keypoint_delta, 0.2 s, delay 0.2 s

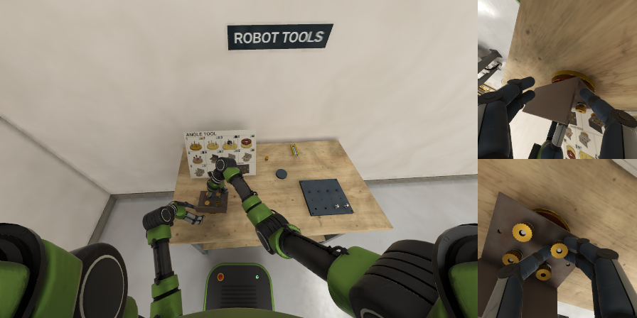R -114 817 392, 1 100 0, 82 -1 57, 16, tips 0 -16 145, 12 18 146, -12 16 146. L -208 800 285, 61 77 17, -58 29 76, 69, tips 0 44 145, 12 -42 146, -12 -42 146. Base. Head 0 52. Camera 887, 0 78 62, 100 0 0

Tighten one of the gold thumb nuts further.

R501500503508500524489500475t500517493i500486495m500487495 L500500500498502504503499497t500499500i500500500m500500500 B500500500 E500500
